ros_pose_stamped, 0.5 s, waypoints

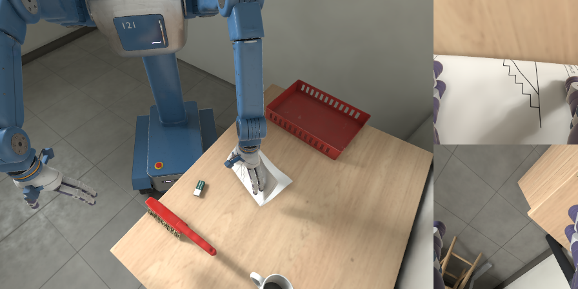R 670 -225 198, 2 0 -100, 0 100 0, 126, tips 0 -75 146, 12 74 147, -12 74 147. L 579 291 69, 1 0 -100, -91 -42 -1, 126, tips 0 74 146, 12 -74 146, -12 -74 146. Camera 997 153 799, -60 6 -80, 13 99 -2
right_pose: {position: {x: 0.6702, y: -0.2250, z: 0.1982}, orientation: {x: 0.000, y: 1.000, z: 0.001, w: 0.012}}
right_gripper: {position: 0.1261}
right_thumb: {thumb_x: 0.0000, thumb_y: -0.0749, thumb_z: 0.1456}
right_index: {index_x: 0.0115, index_y: 0.0736, index_z: 0.1467}
right_middle: {middle_x: -0.0115, middle_y: 0.0736, middle_z: 0.1467}
left_pose: {position: {x: 0.5787, y: 0.2912, z: 0.0690}, orientation: {x: -0.841, y: 0.541, z: -0.005, w: 0.004}}
left_gripper: {position: 0.1261}
left_thumb: {thumb_x: 0.0000, thumb_y: 0.0745, thumb_z: 0.1459}
left_index: {index_x: 0.0115, index_y: -0.0738, index_z: 0.1465}
left_middle: {middle_x: -0.0115, middle_y: -0.0743, middle_z: 0.1464}

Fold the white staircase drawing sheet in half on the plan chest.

right_pose: {position: {x: 0.6704, y: -0.2250, z: 0.1982}, orientation: {x: 0.000, y: 1.000, z: 0.001, w: 0.012}}
left_pose: {position: {x: 0.5775, y: 0.2907, z: 0.0653}, orientation: {x: -0.834, y: 0.551, z: -0.004, w: 0.004}}
left_thumb: {thumb_x: 0.0000, thumb_y: 0.0753, thumb_z: 0.1452}
left_index: {index_x: 0.0115, index_y: -0.0739, index_z: 0.1465}
left_middle: {middle_x: -0.0115, middle_y: -0.0742, middle_z: 0.1465}
